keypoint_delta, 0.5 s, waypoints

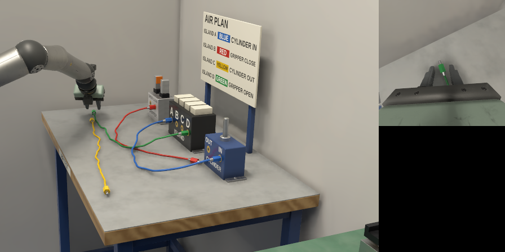R -369 586 2012, 1 75 66, 100 0 -2, 36. Camera 626, 1 31 95, 100 -3 0

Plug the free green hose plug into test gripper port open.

R500523506501499499501499498
